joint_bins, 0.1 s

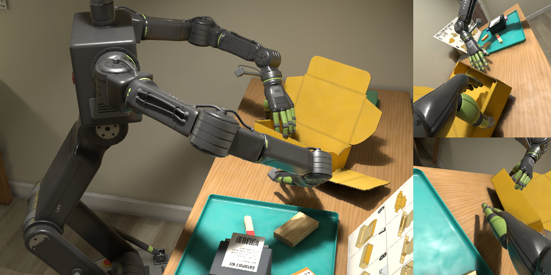R joints 86 55 -117 69 -34 59 80, 483 -319 846, 0 5 -100, 3 100 5, 29, tips 56 104 74, 27 141 100, 4 153 102, -17 143 101, -40 123 85. L joints 76 21 -86 78 101 -51 -35, 502 -47 921, -3 -8 -100, -11 99 -8, 82, tips 15 -3 125, 21 -98 126, 4 -104 125, -12 -103 121, -28 -102 104. Torso joints 445. Base. Camera 67 -1422 1732, 14 85 -50, 98 -17 -2

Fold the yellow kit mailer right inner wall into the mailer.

127 128 128 128 128 128 128 75 128 128 128 128 128 128 128 128 128 128 128 128 128 128 128 131 129 122 129 125 132 142 250 128 128 128 128 135 128 128 134 128 128 131 128 128 130 129 129 128 128 128
